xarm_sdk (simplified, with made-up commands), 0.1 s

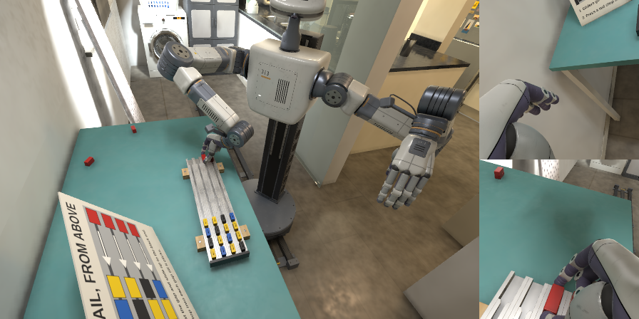R 419 -126 39, 37 -29 -88, -63 -78 0, 19, tips 15 23 124, 15 69 125, 7 45 63, -10 43 56, -22 42 51. L 406 464 240, 0 0 -100, -100 0 0, 96, tips 15 12 123, 21 -106 124, 4 -106 125, -13 -107 122, -28 -104 102. Base. Camera 973 347 663, -66 -37 -66, -54 84 7
right.set_servo_cartesian([419.3, -126.1, 39.0, -179.8, -28.1, -38.8])
right.set_gripper_position(170)
right.move_thumb(15.4, 22.9, 124.4)
right.move_index(15.1, 69.4, 125.4)
right.move_middle(6.8, 44.8, 63.1)
right.move_ring(-10.1, 43.2, 55.5)
right.move_little(-21.9, 42.0, 51.0)
left.set_servo_cartesian([405.8, 464.1, 240.5, -180.0, 0.0, -90.0])
left.set_gripper_position(850)
left.move_thumb(15.0, 12.0, 123.1)
left.move_index(21.1, -105.7, 124.2)
left.move_middle(4.0, -106.2, 125.3)
left.move_ring(-12.5, -106.9, 121.5)
left.move_little(-28.1, -104.4, 102.2)
base.move(0.0, 0.0, 0.0)

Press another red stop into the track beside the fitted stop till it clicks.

right.set_servo_cartesian([419.9, -126.5, 37.5, -179.8, -28.0, -38.8])
right.set_gripper_position(245)
right.move_thumb(15.4, 15.9, 124.3)
right.move_index(15.0, 76.9, 125.4)
right.move_middle(6.8, 44.4, 65.6)
right.move_ring(-10.2, 42.4, 57.4)
right.move_little(-21.1, 41.0, 52.5)
left.set_servo_cartesian([406.3, 463.9, 240.6, -180.0, 0.1, -90.0])
base.move(0.1, 0.1, 0.0)
